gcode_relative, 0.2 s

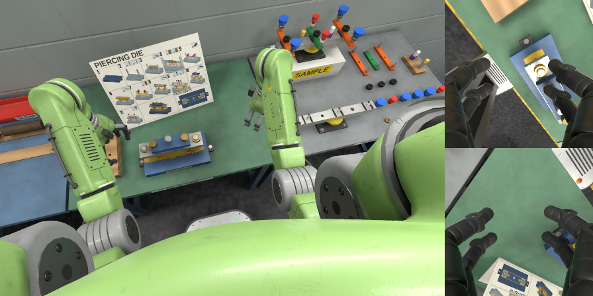R 446 -233 190, 0 0 -100, -72 70 -1, 60, tips 18 -38 146, 18 38 147, -18 38 147, -18 -38 147. L 425 259 228, 0 0 -100, 84 -54 1, 69, tips 19 43 147, 18 -43 147, -18 -43 147, -18 42 147. Base. Head -13 67. Camera 89 -13 847, 38 -9 -92, -23 -97 0

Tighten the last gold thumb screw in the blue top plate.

T1 G91 G1 X0.0 Y0.0 Z0.0 A0.0 B0.0 C0.0 S60.6
T2 G91 G1 X-3.7 Y30.9 Z2.9 A0.0 B0.0 C0.0 S70.0
